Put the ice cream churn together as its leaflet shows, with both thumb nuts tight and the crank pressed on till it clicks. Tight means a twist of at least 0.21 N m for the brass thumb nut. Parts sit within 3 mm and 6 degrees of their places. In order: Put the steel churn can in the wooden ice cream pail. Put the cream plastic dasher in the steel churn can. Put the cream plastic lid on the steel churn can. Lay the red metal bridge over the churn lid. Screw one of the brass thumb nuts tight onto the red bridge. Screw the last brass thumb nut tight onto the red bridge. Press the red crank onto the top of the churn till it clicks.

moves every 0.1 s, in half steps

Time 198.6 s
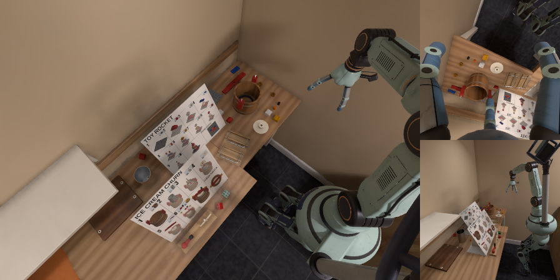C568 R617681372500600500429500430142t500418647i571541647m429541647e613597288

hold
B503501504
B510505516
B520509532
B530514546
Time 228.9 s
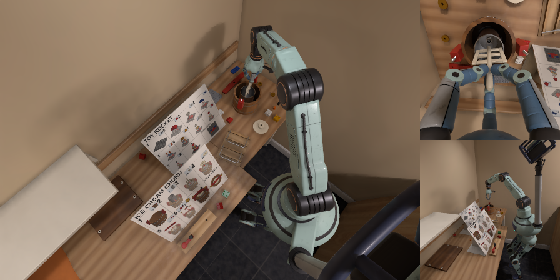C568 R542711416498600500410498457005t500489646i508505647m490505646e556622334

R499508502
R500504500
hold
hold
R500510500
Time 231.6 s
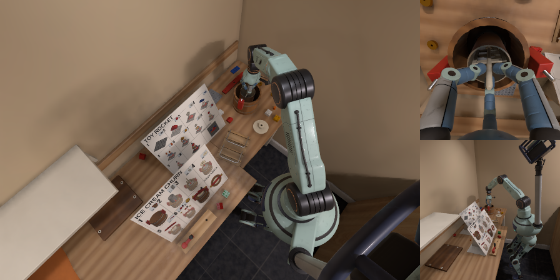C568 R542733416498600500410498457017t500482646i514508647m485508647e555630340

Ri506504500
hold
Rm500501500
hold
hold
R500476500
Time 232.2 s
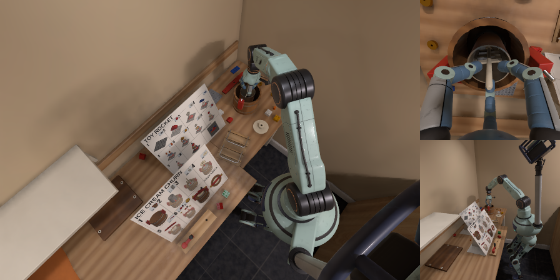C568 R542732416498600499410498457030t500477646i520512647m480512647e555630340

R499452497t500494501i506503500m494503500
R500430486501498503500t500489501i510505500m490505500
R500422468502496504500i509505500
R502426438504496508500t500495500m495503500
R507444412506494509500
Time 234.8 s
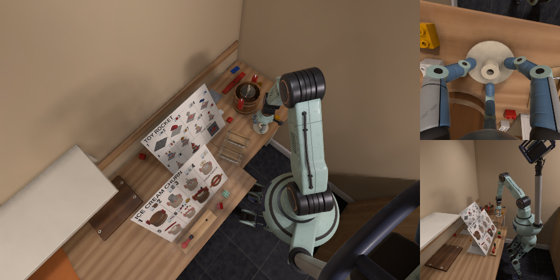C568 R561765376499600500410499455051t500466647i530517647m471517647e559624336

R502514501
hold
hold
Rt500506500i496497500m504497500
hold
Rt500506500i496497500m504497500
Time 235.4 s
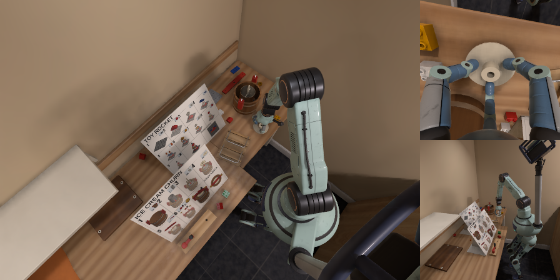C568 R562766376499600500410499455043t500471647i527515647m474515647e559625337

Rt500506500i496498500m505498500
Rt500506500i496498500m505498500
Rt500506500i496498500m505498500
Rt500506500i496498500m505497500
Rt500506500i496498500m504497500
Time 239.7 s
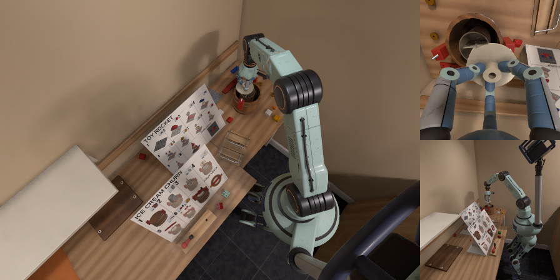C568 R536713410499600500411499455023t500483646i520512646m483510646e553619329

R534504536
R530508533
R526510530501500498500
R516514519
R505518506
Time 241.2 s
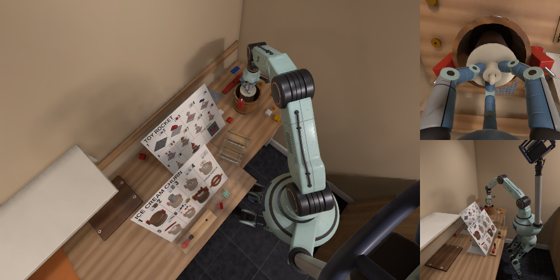C568 R542732417500600501411500455023t500483646i520512646m483510646e555630339

R500520500
R500516500
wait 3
Rt500509496i487493494m513493493
Rt500503499i495498498m504498498
Rt500499500i501500500m499501500
Rt500497500i503501500m497501500
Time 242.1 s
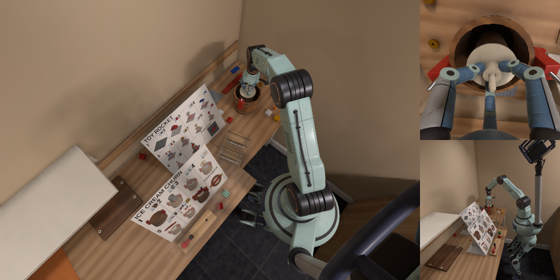C568 R542734417500600501411500455026t500482647i521512646m482510647e554631340

R500502500t500495500i504502500m496502500
Rt500487500i509505500m491505500
Ri510506500m493504500
Rt500490500i509506500m495503500
Rt500494499i507504500
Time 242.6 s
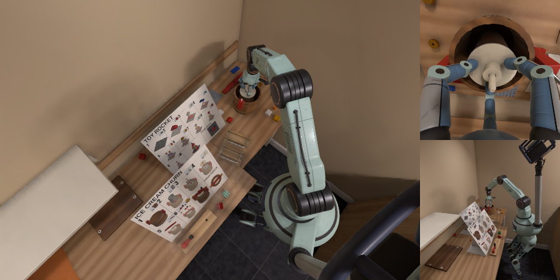C568 R542734417500600501411500455048t500469647i530517646m474515646e554631340

Rt500498500i500500501
Rt500502500i498499501
Ri497498501
R499502502t500503500i496498500
R499500502i496497500
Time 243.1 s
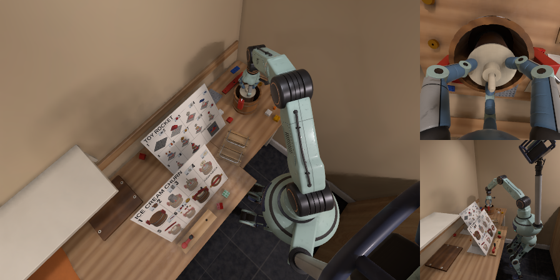C568 R542734417500600500411500455048t500469646i531518647m474515646e554631340

R499486502i498499500m502499500
R500468500t500506499i492496498m508495498
R500448500t500511497i487493495m514492495
R498436499t500499500i499500500m498502500
R497432501i504502502m493504502
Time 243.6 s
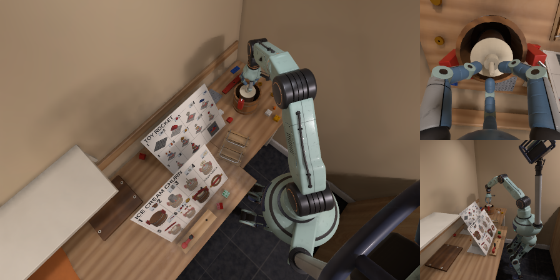C568 R541724417499600501411500455028t500476645i520512644m483510644e555627337

R498438499t500493502
R500448500
R500464500
R500480500
hold
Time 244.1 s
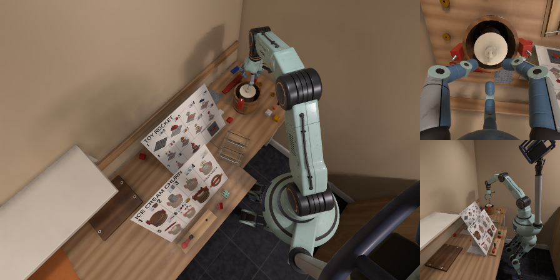C568 R541712417500600501411500455044t500470647i526515647m474515646e556623334

hold
hold
B499498501
B495491503
B491483507
B488476510
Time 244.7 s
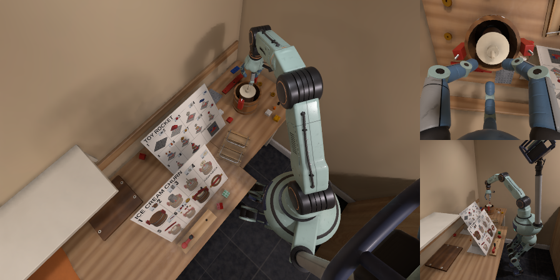C568 R542712419500600501411500454044t500470647i526515647m474515646e558623337

B486472512
B485472512
B487476510
B491483507
B496491504
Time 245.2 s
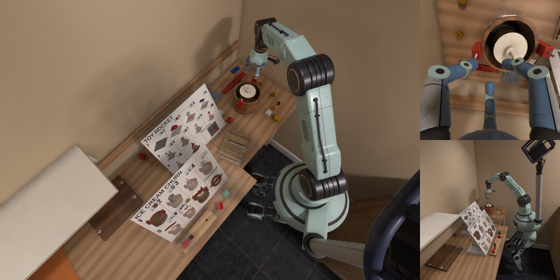C568 R548712429499600501413500451044t500470647i526515647m474515646e566623347

B499495502
B501491503
B501483507
B501475510
B500471511
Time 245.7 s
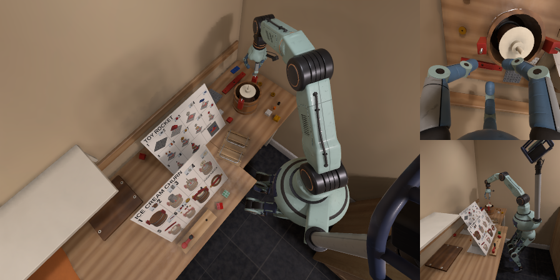C568 R547712434500600501414500449044t500470647i526515647m474515646e567623353

B500470511
B500474510
B500479508
B500487505
hold
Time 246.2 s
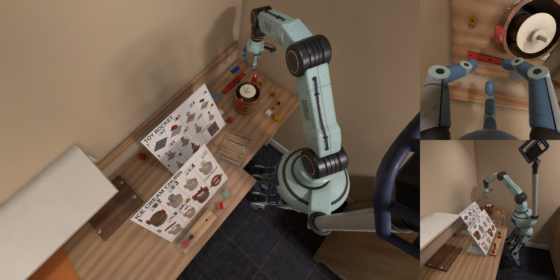C568 R545712446499600500416500446044t500470647i526515647m474515646e568623365

hold
R490516499500514500500t500498500i502501500m498502500 B500500500
R484538510500532500500t500488500i510506500m490506500
R472560521500550500500t500489500m490506500
R462568523500562500500
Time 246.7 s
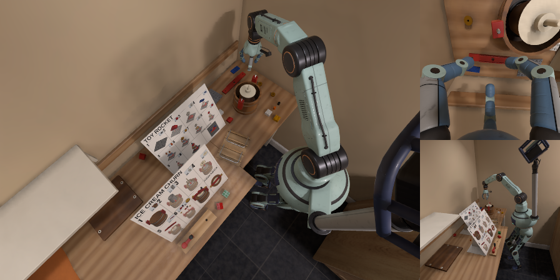C568 R542720448500600500406500466061t500460647i533519647m467519647e566628368

R458574522500568500500
R459578523502570501500
R458584522502572501500
R457582519502572501500
R457576519502568501500
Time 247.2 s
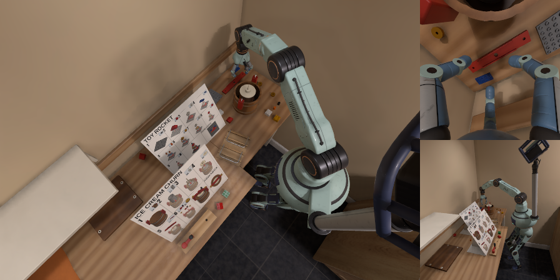C568 R530741453500600500405500531067t500458647i536521647m464521646e559646377

R462570520502562501500
R473556516500548500500
R484538513500534500500
R492520506502520501500
hold
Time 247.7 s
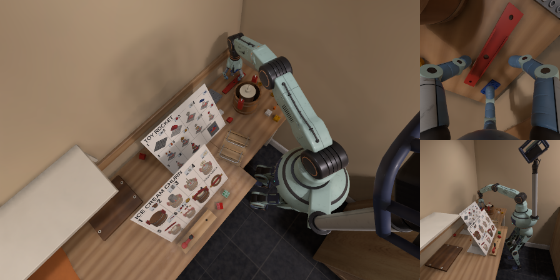C568 R524754457501600500425500566067t500458647i536521647m464521646e556662382

hold
hold
R503522503
R506544505
R506552502500502500500
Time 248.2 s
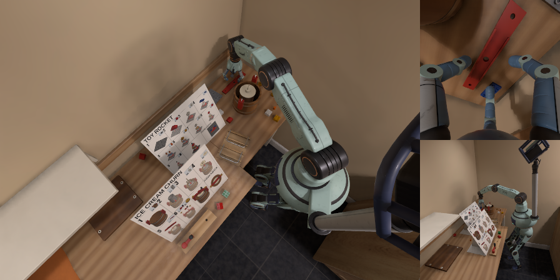C568 R524759457500600501425500566067t500458647i536521647m464521646e556664382

R504548501
R501540498
R500528500
R500514500
hold
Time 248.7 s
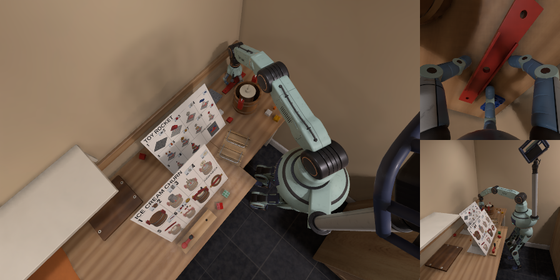C568 R525768457500600501426500567067t500458647i536521647m464521646e555670384

R500500500
Rt500505500i496497500m504497500
hold
Rt500505500i496497500m504497500
Rt500505500i495498500m504498500
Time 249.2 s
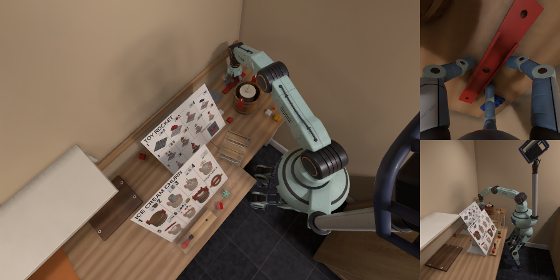C568 R525768457500600501426500567058t500464647i532518647m468518647e555670384

Rt500505500i495498500m504498500
Rt500505500i495498500m504498500
Rt500505500i496497500m504498500
Rt500505500i496497500m504498500
Rt500505500i496497500m504498500
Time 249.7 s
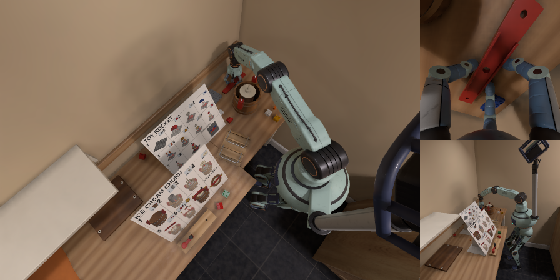C568 R525768457500600501426500567045t500470647i526516647m473516647e555670383

Rt500500499i495497500m504497500
Rt500499500i495496500m499500500
R500500500i494496500
Rt500504499i498498499m503498499
Rt500508498i495496497m508495498
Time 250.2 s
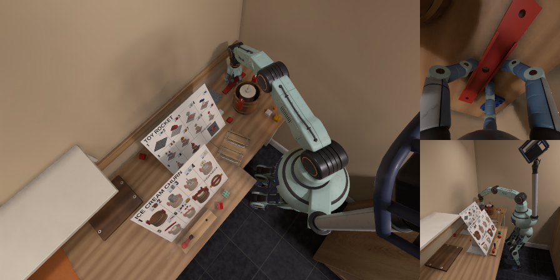C568 R525768457500600501426500567041t500469647i522514647m475515647e555670383

Rt500510497i493494496m511493497
Rm508494497
Rt500510497i494493497m505494498
Rt500509497m503494498
Ri496493497
R500490500
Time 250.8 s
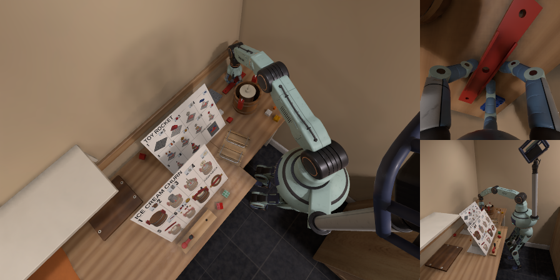C568 R525768457500600501426500567036t500470647i520513646m479514646e555670383

R500474500
R498456499i497492498m502493498
R498442499
R498442499
R498454499
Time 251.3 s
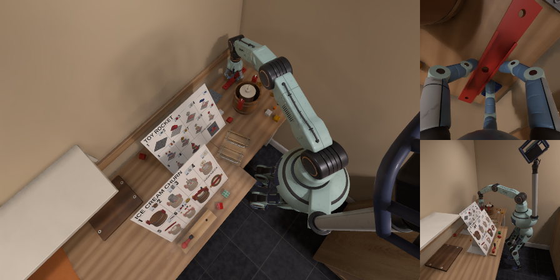C568 R525755457500600501426499567036t500469647i520513646m479513646e556662382

R500472500
R500486500i498492498m501494499
R500496500
hold
hold
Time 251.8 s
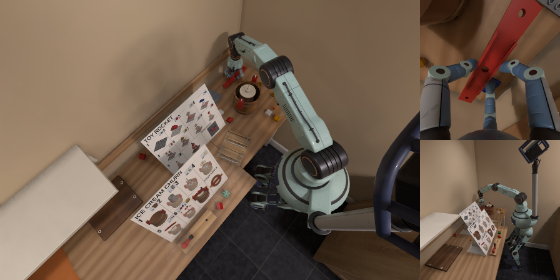C568 R524753457500600501426500567036t500469647i520512646m479513646e556660381

R502478489
R505454475497498500500
R507428461496496499500
R509416452494496498500
R510408448494496498500
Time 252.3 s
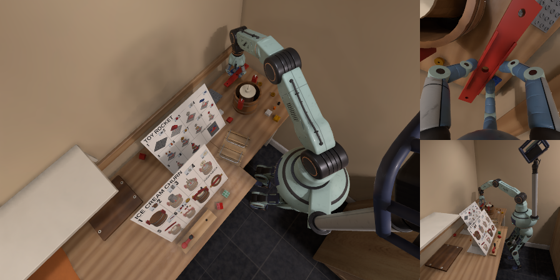C568 R526737448501600498424502565036t500469647i520512646m479513646e557646376

R510406445496494499500
R513408442496494499500
R518412436497492497500
R526430427497488497500
R535450419500484497500
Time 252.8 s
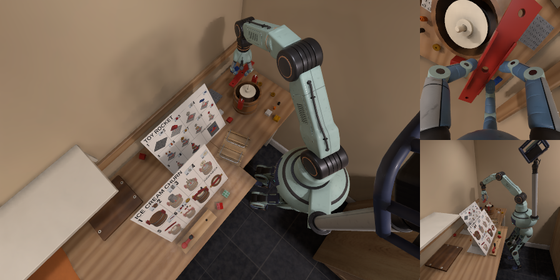C568 R531716431502600497419503558036t500469647i520512646m479513646e561623361

R542478417504482498500
R544508424506482500500
R531526448503488500500
R515528476500494500500
R505520494
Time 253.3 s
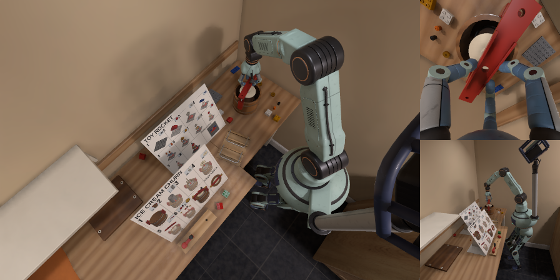C568 R539719417502600501413501549036t500469647i520512646m479513646e566610348

R501506498
hold
hold
R502506501500500497500
R502512501
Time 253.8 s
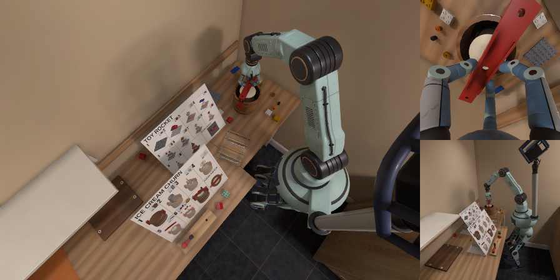C568 R540721417503600500413502549036t500469647i520512646m479513646e565611348

R500512500
R500508500
R500504500
hold
hold
R500504500500502500500
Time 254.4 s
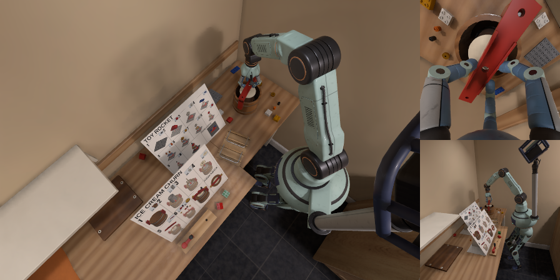C568 R540722417503600500413503549036t500469647i520512646m479513646e565612349

R500508500
R500510500
R500508500
R500504500
hold
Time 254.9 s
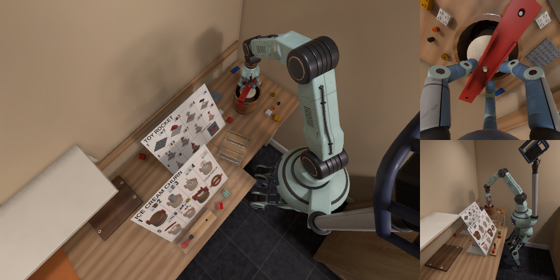C568 R540725417503600500413502550036t500469647i520512646m479513646e564613350

hold
R500508500
R500518500
R500520500
R500514500
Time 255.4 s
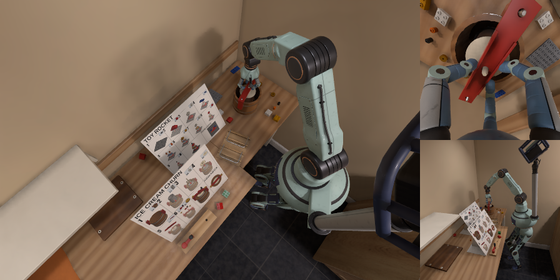C568 R540728417503600500413503550036t500469647i520512646m479513646e564614352

R500508500
hold
Rt500511497i498494499m500493499
hold
Rt500508497i499495499m501496499
Rt500503499i500498499m500498499
Rt500499500i501501500m499501500
Rt500497500i503502500m497502500
Rt500495500i505502500m495502500
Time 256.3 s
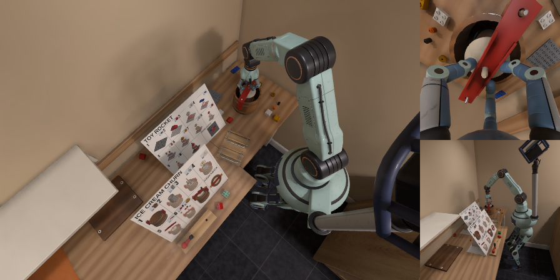C568 R540729417503600500413503550041t500466647i521514646m477514646e563614352

Rt500490499i514507500m487506500
Rt500495500i512506501m489505501
Ri508504501m493504501
R500500500
Rt500501500i501500500
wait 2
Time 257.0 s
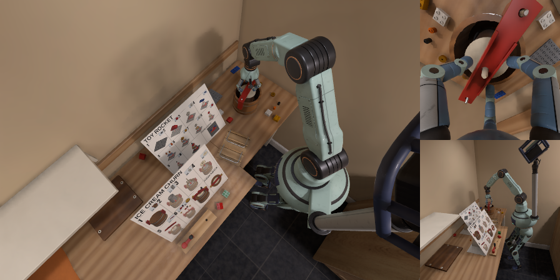C568 R540729417503600500413503550062t500461647i533519647m467520647e563614352

R504476501
R509452505498498499500t500506500i496497500m504497500
R524436521494488498500
R544436538490478497500t500506500i496497500m504497500
R567446557485468495500t500501500i499500500m501499500
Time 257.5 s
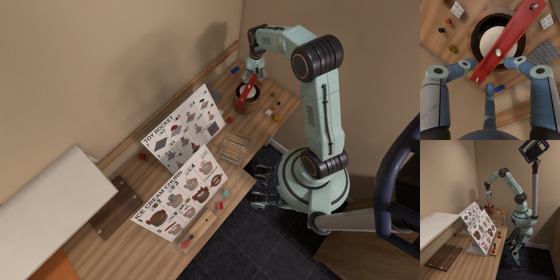C568 R547715423505600496408506539051t500467647i530517647m470517647e567612351

R583466569483460496500t500505499i494497499m506497499
R589510566487458500500t500502500i497499500m503499500
R585554554496460505500t500505499i495497499m505497499
R571582543503462508500t500499500i500500501m499500500
R557598535506466508500m499501500
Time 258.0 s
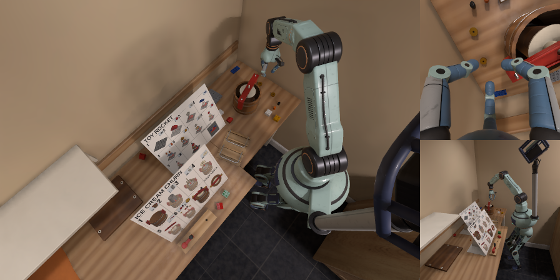C568 R568725438504600492400505502043t500470646i526515647m474515646e575621365

R535608536509470508500i502501500
R516614540510472506500
R495608543509476505500
R480596541507482504500
R478572531507488504500
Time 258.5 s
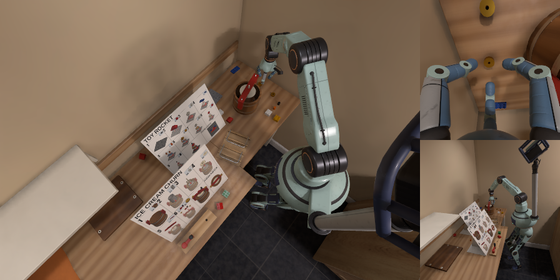C568 R569752449500600498402500480046t500469646i527516646m473516646e576637378

R480548523506492502500
R488524511
R495508503503498500500
R498502499
hold
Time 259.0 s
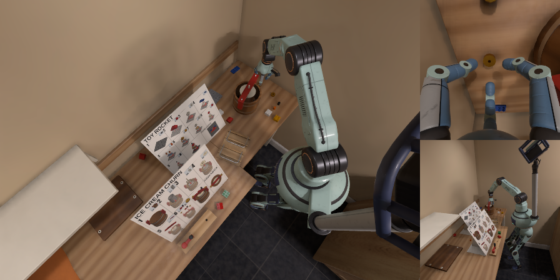C568 R567757451500600500403500477046t500469646i527516646m473516646e575642381

R500504500
R500518503
R500534503
R502542501
R502540501
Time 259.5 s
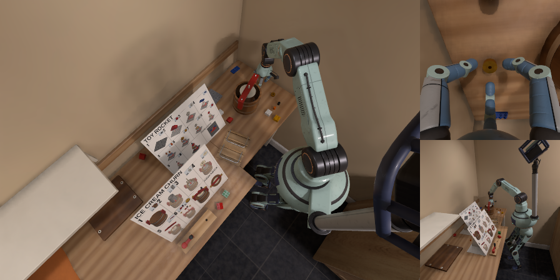C568 R567764451500600500403500478046t500469646i527516646m473516646e575646383

R502532501
R502522501
R500512500
R500504500
hold
Rt500504500i496498500m503498500
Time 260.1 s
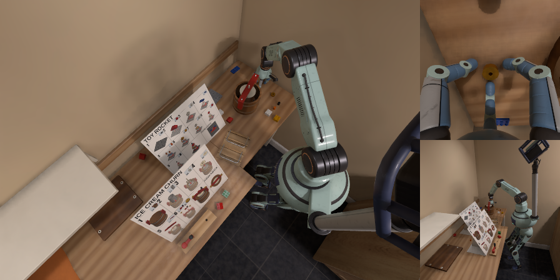C568 R567768452500600501403500478046t500469646i527516646m473516646e575650384

hold
Rt500505500m503498500
Rt500504500i496498500m503498500
Rt500504500i496498500m503498500
Rt500504500m503498500
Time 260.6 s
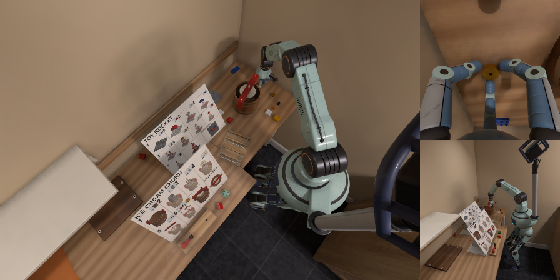C568 R568768452500600501403500478034t500476646i522513646m478513646e575650384

Rt500504500i496498500m503498500
Rt500504500i496498500m503498500
Rt500504500i496498500m504498500
Rt500504500i496497500
Rt500499500i501500500m504498500
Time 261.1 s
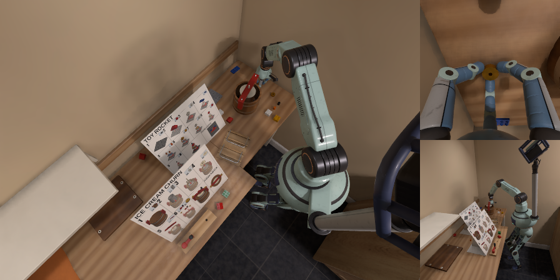C568 R568768452500600501403500478025t500481647i518511647m482511647e575650384

Rt500503499i496497498m503498499
Rt500507497i491494495m508495496
Rt500509496i489494495m508495495
hold
R500498500
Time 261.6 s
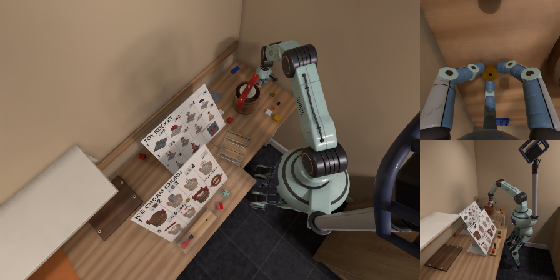C568 R568768452500600501403500478023t500482646i517510646m482510646e575650384

R500484500t500507497i491494496
R500466500
R500448500
R500438500
R501448498
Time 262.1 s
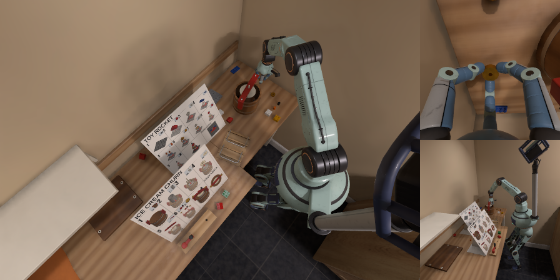C568 R568756452500600501403500478023t500482646i517510646m482510646e575643382

R500464497
R498480499
hold
R500500500
hold
R500496500500498500500
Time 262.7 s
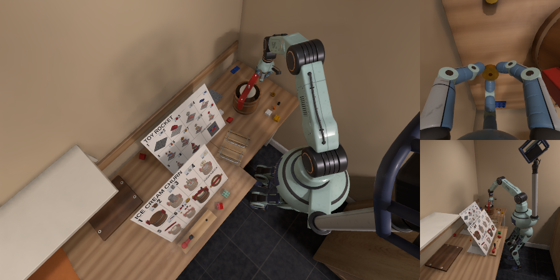C568 R568753451500600501403500477023t500482646i517510646m482510646e575640380

R501478496500486500500
R502454489500472500500
R498424480500456500500
R494402476498442499500
R485392474498430499500i490494495m509496496
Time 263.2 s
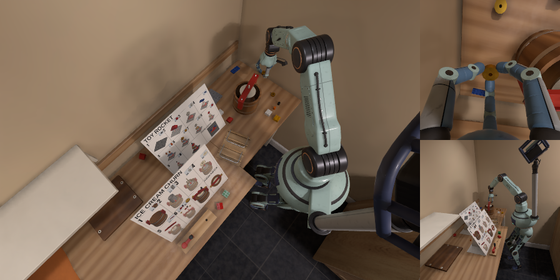C568 R567735447500600501418500443023t500482646i517510646m482510646e576630373

R472392474498422499500t500508496i489493494m511495495
R456406478498422499500t500509496i487492494m512494495
R446428480497422500500t500510496i487492493m513493494
R448462469499426502500
R460496458500434500500
